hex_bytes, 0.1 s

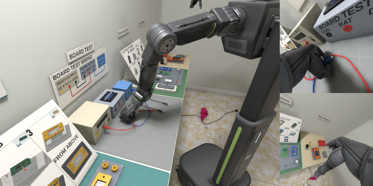R 407 77 1333, 0 100 0, -46 0 89, 81, tips 13 -10 103, 18 89 104, 3 89 105, -11 90 102, -24 88 86. L -71 595 690, 0 100 0, 91 0 41, 11, tips 14 -23 91, 14 -56 92, 5 -36 62, -8 -34 55, -18 -33 50. Base. Camera 596, 0 52 85, 100 1 0

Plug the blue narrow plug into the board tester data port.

80080080080080080000080080080080080080080080080080080080080080080080780180D800800800DCC800800800800800800800800800800800800800800800800800800
